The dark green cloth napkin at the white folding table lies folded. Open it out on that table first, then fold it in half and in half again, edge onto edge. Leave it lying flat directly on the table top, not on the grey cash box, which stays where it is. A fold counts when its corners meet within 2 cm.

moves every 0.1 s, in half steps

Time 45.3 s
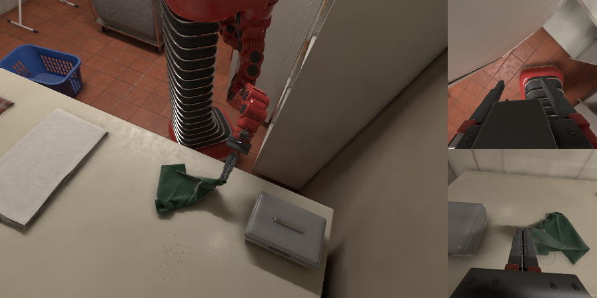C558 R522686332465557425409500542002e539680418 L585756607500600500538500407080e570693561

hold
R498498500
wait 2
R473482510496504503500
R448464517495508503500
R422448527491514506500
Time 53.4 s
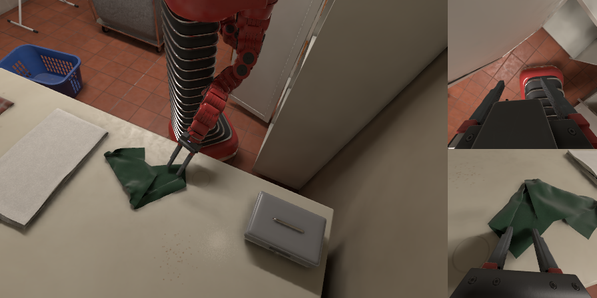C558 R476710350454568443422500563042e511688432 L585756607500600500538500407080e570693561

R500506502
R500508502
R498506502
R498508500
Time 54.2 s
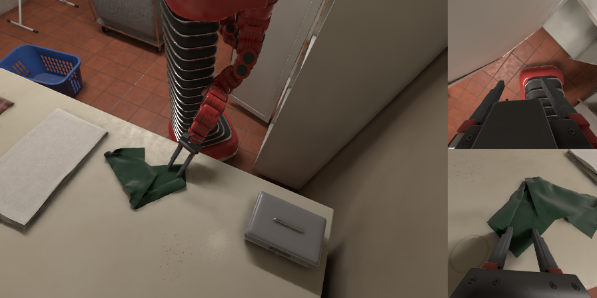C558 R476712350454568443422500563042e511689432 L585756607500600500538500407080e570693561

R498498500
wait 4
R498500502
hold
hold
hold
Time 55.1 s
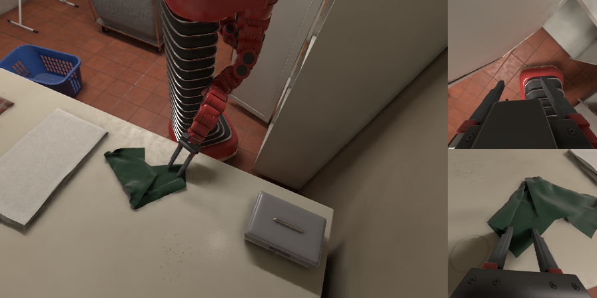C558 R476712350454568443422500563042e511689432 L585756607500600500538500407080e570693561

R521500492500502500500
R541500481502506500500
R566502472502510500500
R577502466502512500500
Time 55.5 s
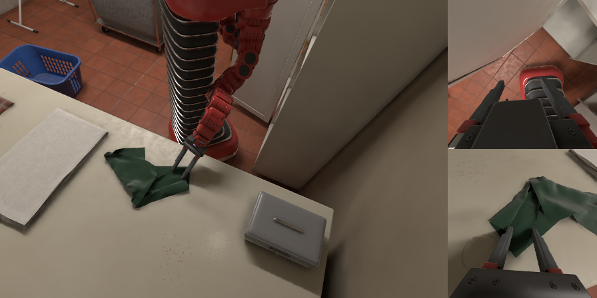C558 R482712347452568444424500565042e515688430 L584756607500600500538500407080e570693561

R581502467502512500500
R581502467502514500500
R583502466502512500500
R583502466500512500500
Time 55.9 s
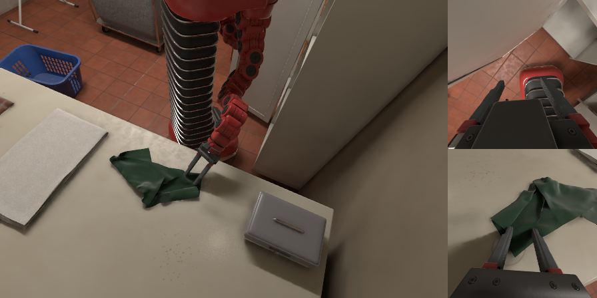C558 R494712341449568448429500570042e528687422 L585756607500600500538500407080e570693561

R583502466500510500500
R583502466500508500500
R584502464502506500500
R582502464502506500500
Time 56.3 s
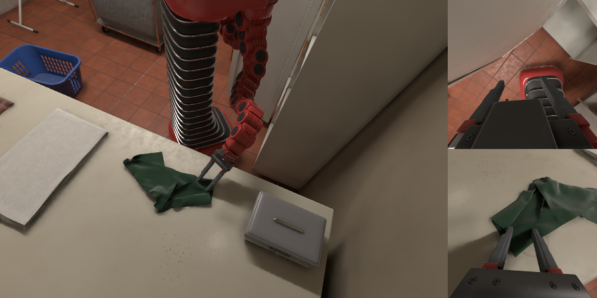C558 R506712336447568450432500573042e542684416 L585756607500600500538500407080e570693561

R581502467502506500500
R575502470500506500500
R555502478
hold
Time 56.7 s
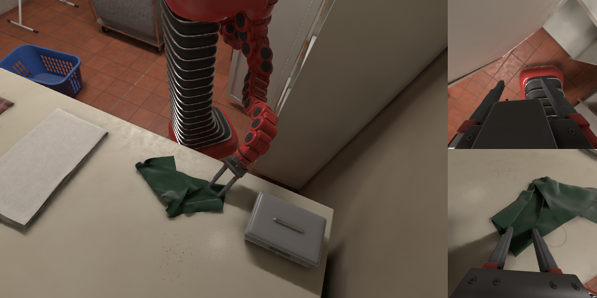C558 R517712331445568452434500575042e555680412 L585756607500600500538500407080e570693561

hold
hold
hold
hold
R496476503500500502539
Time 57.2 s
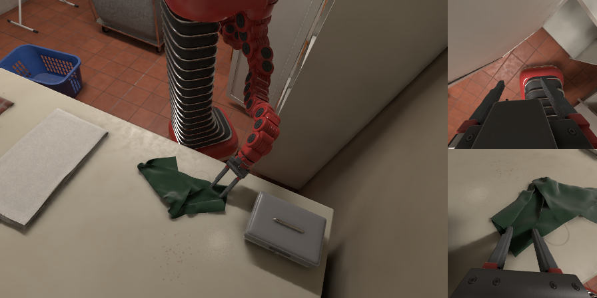C558 R518712331445568452434500575042e557680411 L585756607500600500538500407080e570693561

R491450504499498504500
R475426505495490505500
R455418509493480506500
R433420512491468506500e388510530 Le498500500
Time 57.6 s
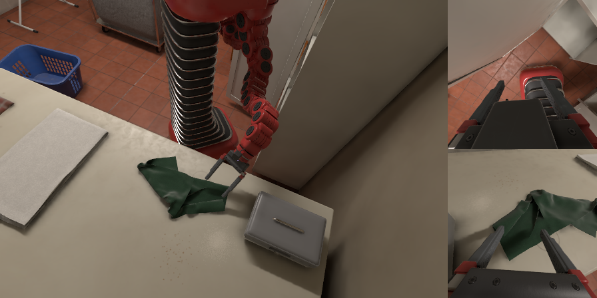C558 R515702332446565447430500572080e554678413 L585756607500600500538500407080e570693561

R423428512491460508500
R421438512491460508500
R429448513493462508500
R451462508
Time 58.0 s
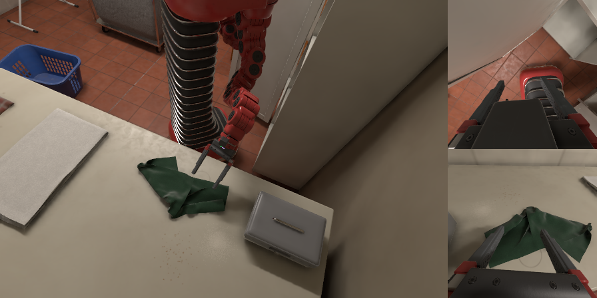C558 R504693333455561434417500556080e534679418 L584756607500600500538500407080e570693561

R471478506496484503500
hold
hold
hold
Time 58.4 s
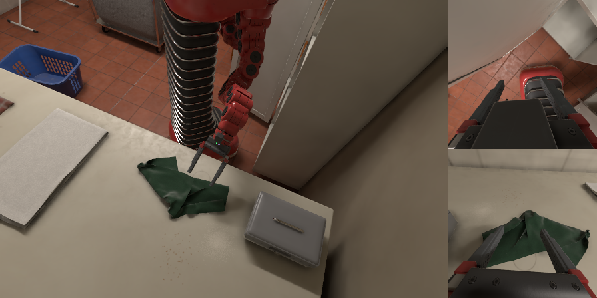C558 R502691334458560432415500552080e528679420 L585756607500600500538500407080e570693561

hold
hold
hold
R498504500 L498504500
R498516500e502518498 L498516500e500518500
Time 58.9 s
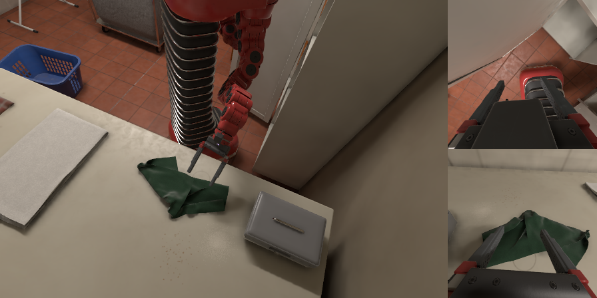C558 R501691334458559432415500552080e528679420 L585756607500600500538500407080e570693561

R498534502e502536500 L498536500e500534500
R498552502e500552500 L498552502e500552500
R498558502e500560500 L498560502e500558500
R498554500e502558498 L498554502e502558500
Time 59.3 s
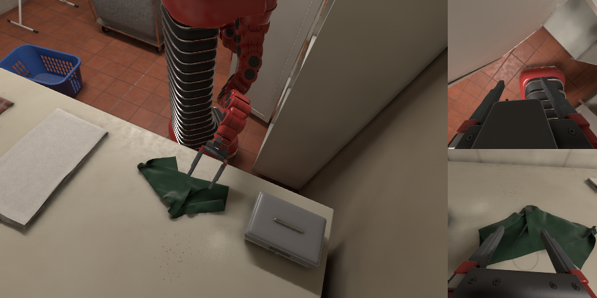C558 R502699334458560432415500552080e528686421 L585764607500600500538500407080e569699561

R498540500e502544498 L498540500e502546500
Re499524496
hold
hold
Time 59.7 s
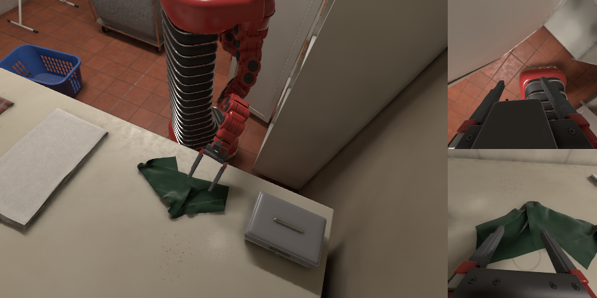C558 R502703334458559431415500552080e528691420 L584767607500600500538500407080e570705561

hold
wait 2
R479504508504502497460
R459508517507506494460
R435516524511510492460
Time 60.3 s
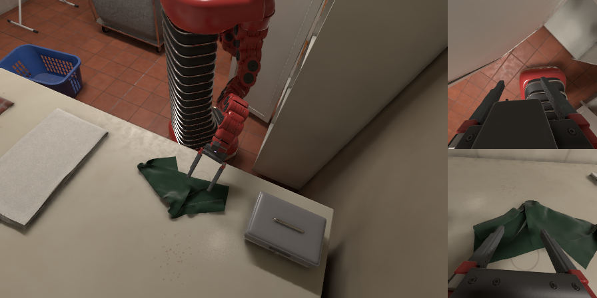C558 R500704334458561433415500553076e527691420 L585768607500600500538500407080e570705561

R428522527514512491460
R437532523512510491462
R454536516511506492500
R475528509507502494500
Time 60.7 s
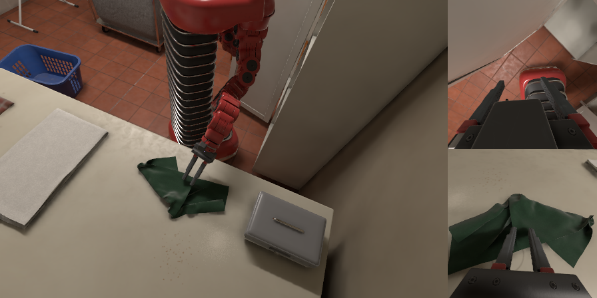C558 R490708338458567439418500557024e522689421 L584768607500600500538500407080e570705561

R487516505
hold
hold
hold
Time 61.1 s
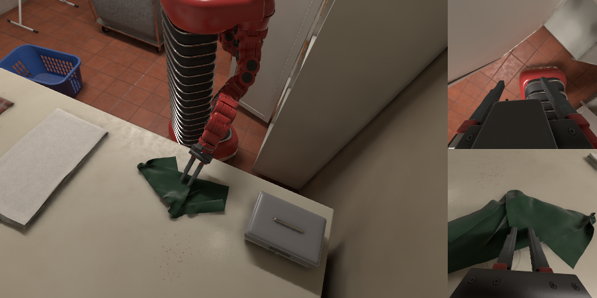C558 R489711338458569441418500557024e521689421 L584768607500600500538500407080e570705561

hold
R498502502
R498504502
R498508502
R498508500
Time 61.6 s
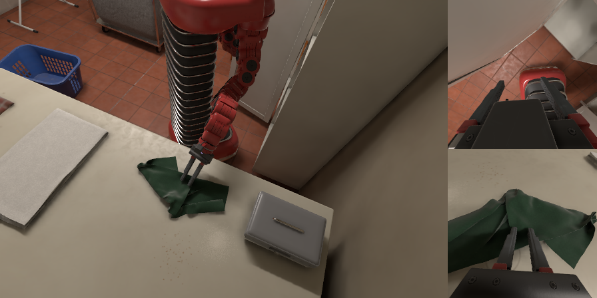C558 R489711338458569441418500557024e521690421 L584768607500600500538500407080e570705561

R498508500
R498508500
R498508502
R498498500
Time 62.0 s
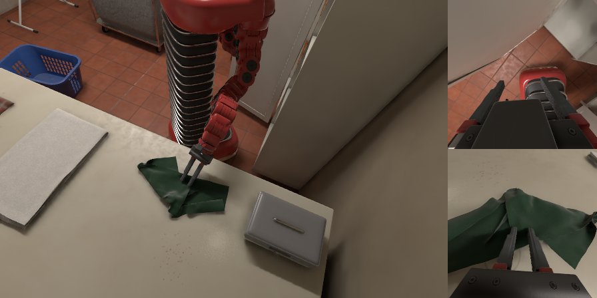C558 R489712338458568440418500557024e521691421 L584768607500600500538500407080e570705561

R498498500
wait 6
R498500502
hold
hold
hold
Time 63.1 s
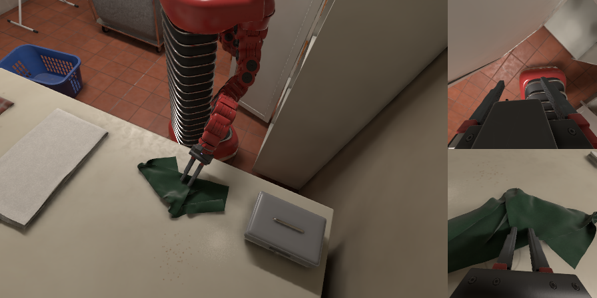C558 R489712338458569440418500557024e521690421 L584768607500600500538500407080e570705561

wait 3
R498500500500500500494
hold
R498500500500500500494
hold
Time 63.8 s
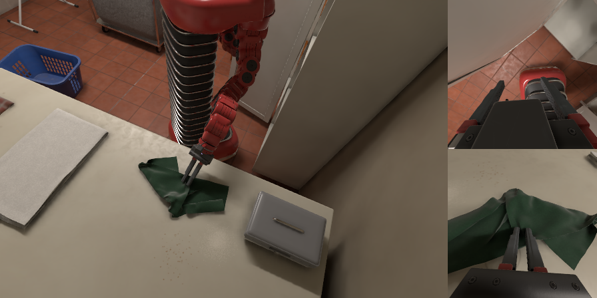C558 R489712338458568440418500557013e521691421 L584768607500600500538500407080e570705561

R498500502500500500496
hold
R496500503500500500497
hold
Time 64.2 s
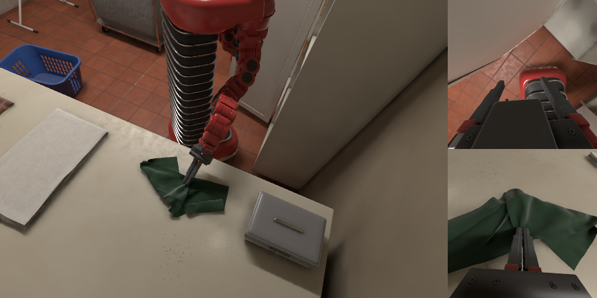C558 R489712338458568440418500557003e521691421 L584768607500600500538500407080e570705561

R496500501500500500497
hold
hold
R498500502502500500504
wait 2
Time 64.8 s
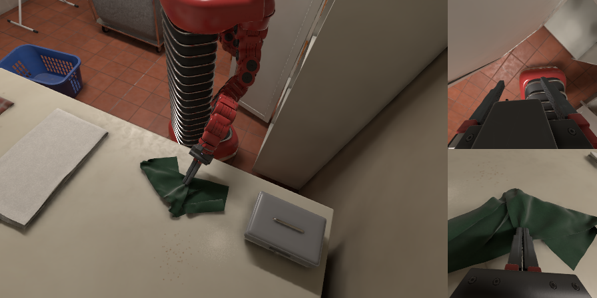C558 R489712338458568440418500557002e521691421 L584768607500600500538500407080e570705561

hold
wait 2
R492478500498500500500
R485458499494500501500
R477438499491502504500
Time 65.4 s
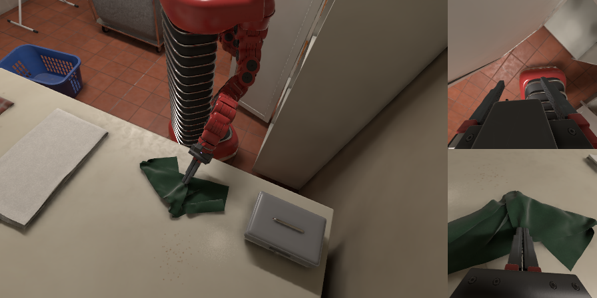C558 R488710338458568440418500557002e521689421 L584768607500600500538500407080e570705561

R471428498491502504500
R467428497491504506500
R466436495491504506500
R475456497
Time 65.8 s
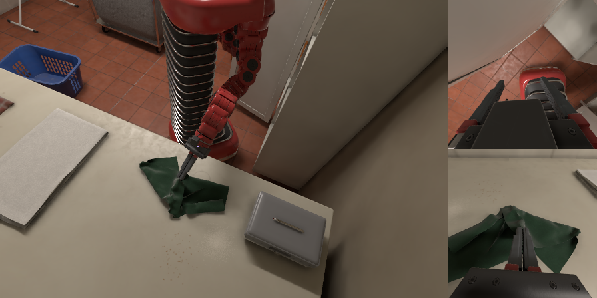C558 R483699337455564437419500559002e519684420 L584768607500600500538500407080e570705561

R485474499
hold
hold
hold
hold
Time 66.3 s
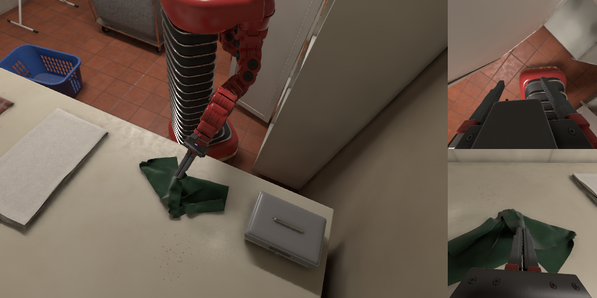C558 R482697337454563437419500559002e519683420 L584768607500600500538500407080e570705561

R479476496498502502500
R457454491495506503500
R437434484493508506500
R423424481491510508500
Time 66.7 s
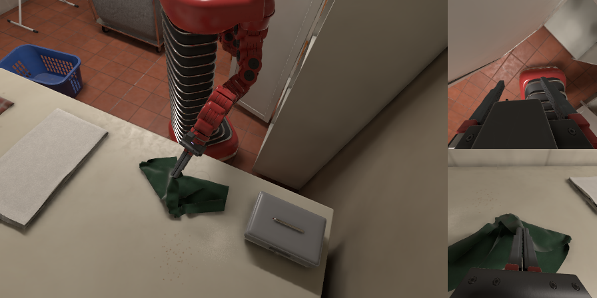C558 R478692336452561437421500561002e519679418 L584768607500600500538500407080e570705561

R412432478491510508500
R405442475491510508500
R397462475491508506500
R395480475493508508500
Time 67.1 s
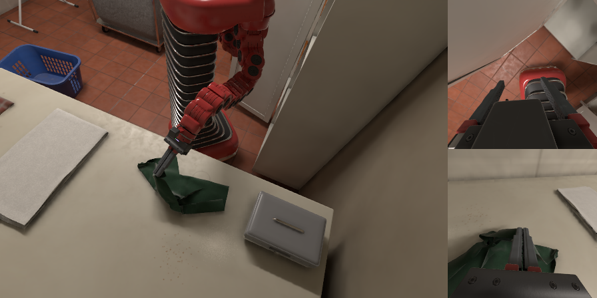C558 R466684333448558437423500564002e520669412 L584768607500600500538500407080e570705561

R393498475491506508500e464472475
R395514475490506510500e455494481
R399532478488504511500e447518489
R404550481488502511500e446528497
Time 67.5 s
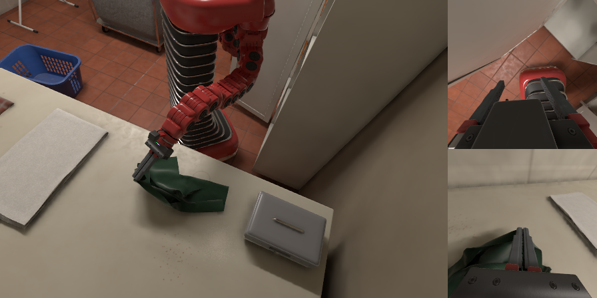C558 R448685328443553437426500567002e514665409 L584768607500600500538500407080e570705561

R409560484486502511500e451530502
R415570485486502511500e457522499
R422578490488504511500e458524496
R433584492491504508500e454526495
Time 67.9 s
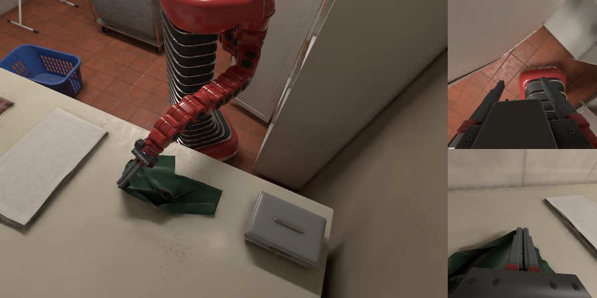C558 R435695325439546435427500568002e507668408 L584768607500600500538500407080e570705561

R446586495493504508500
R456578497495502505500
R473556497
R484532499496500503500
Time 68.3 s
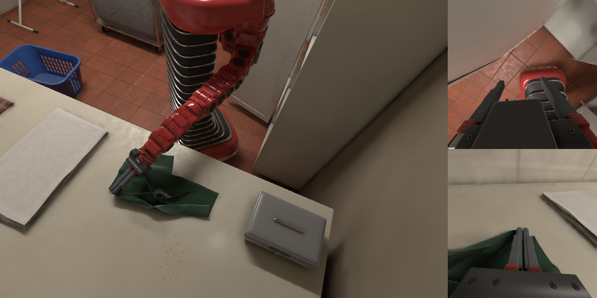C558 R427707325436542436429500570002e501674408 L584768607500600500538500407080e570705561

R494514499
hold
hold
hold
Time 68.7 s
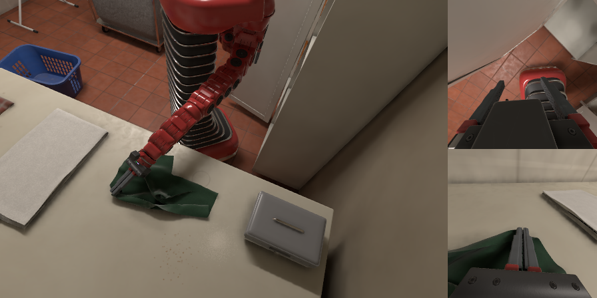C558 R427709324436541435429500570002e499676409 L584768607500600500538500407080e570705561

R498506502
R498512502500500498500
R498514502
hold
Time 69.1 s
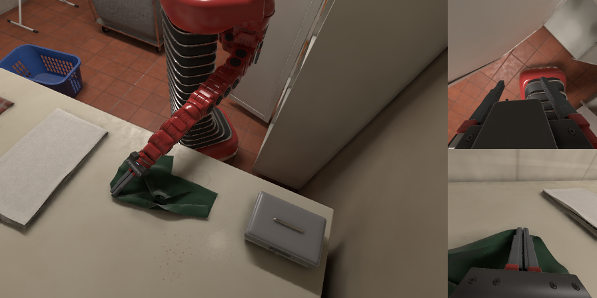C558 R426711324436541435429500570002e499677409 L584768607500600500538500407080e570705561

hold
hold
hold
R500498502500500500522
hold
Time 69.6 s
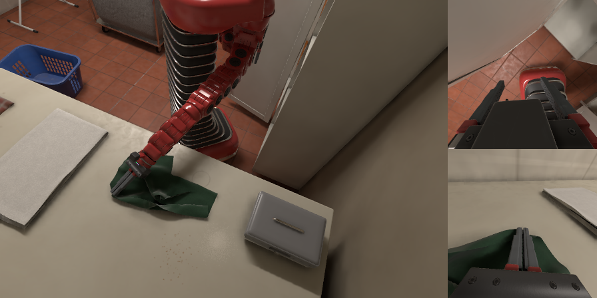C558 R426711324436541435429500570002e499677409 L584768607500600500538500407080e570705561

hold
hold
hold
hold
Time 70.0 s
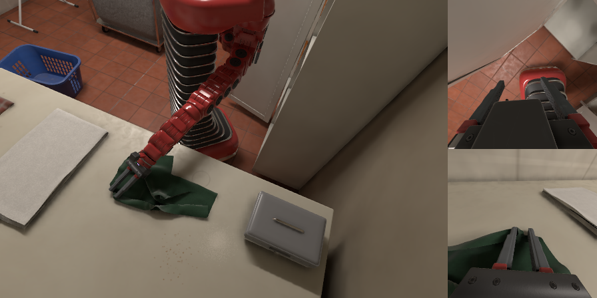C558 R426711324436542435429500570024e499677409 L584768607500600500538500407080e570705561

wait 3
Re496512501
Re493522506
hold
R482496512500500500500
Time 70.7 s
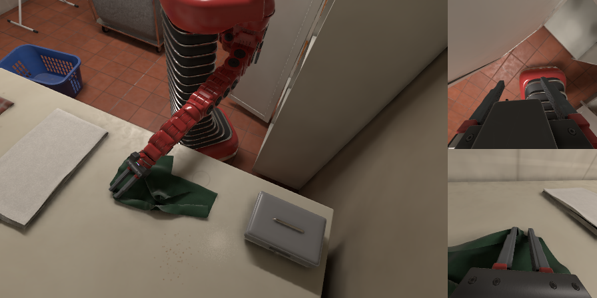C558 R426711324436542435429500570024e498679410 L584768607500600500538500407080e570705561

R462488522498498502500e475500516
R456472536500500500500e477494519
R474454542504502497500e495492517
R504436540509504492500
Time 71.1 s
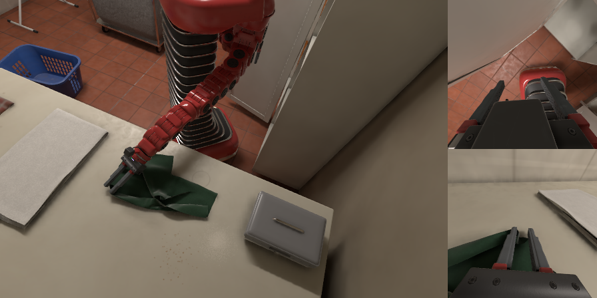C558 R421708328436542435429500570024e496679412 L584768607500600500538500407080e570705561

R539428539514504487500
R567420535517504484500
R594428527515502485500
R613442521514498487500
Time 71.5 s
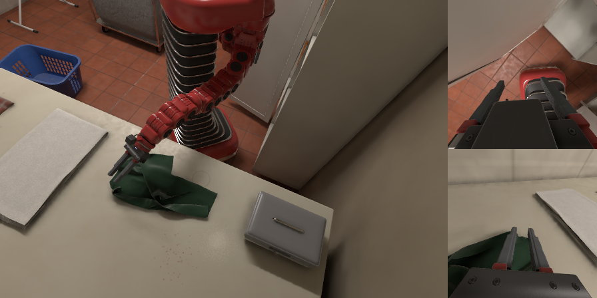C558 R427698333438549439430500571024e499677413 L584768607500600500538500407080e570705561

R626456515510494490500
R631464511509494492500
R633466511509492492500
R633472509509492492500
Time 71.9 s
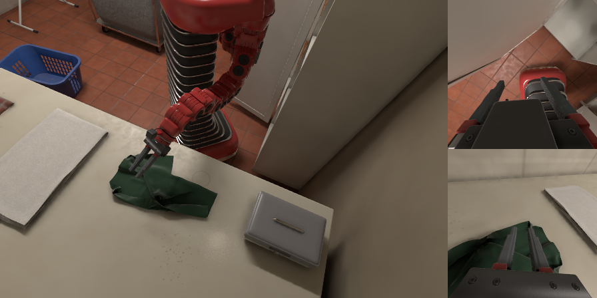C558 R449690335443555439427500569024e508679414 L584768607500600500538500407080e570705561

R633478499507490492500
R632488489507488494500
R632500474505484497500
R632512466505482497500
